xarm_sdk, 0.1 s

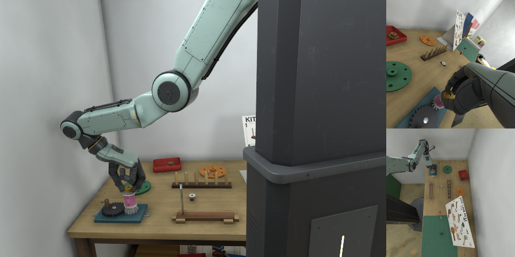R 378 339 871, 1 0 -100, -14 -99 0, 19, tips 19 37 148, 31 76 150, 8 75 149, -13 52 68. Base. Camera -501 328 1321, 93 -24 -29, -26 -96 -5
arm.set_servo_cartesian([378.4, 338.5, 870.9, 180.0, -0.7, -8.2])
arm.set_gripper_position(142)
arm.move_thumb(18.9, 37.4, 148.2)
arm.move_index(31.3, 76.0, 149.6)
arm.move_middle(8.1, 75.3, 149.0)
arm.move_ring(-13.3, 52.1, 67.7)
base.move(0.0, 0.0, 0.0)

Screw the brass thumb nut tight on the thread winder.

arm.set_servo_cartesian([379.1, 337.8, 871.6, 179.9, -0.3, -8.0])
arm.set_gripper_position(34)
arm.move_thumb(20.6, 46.9, 146.2)
arm.move_index(30.3, 70.6, 148.6)
arm.move_middle(8.1, 71.8, 148.0)
arm.move_ring(-13.3, 51.5, 67.6)
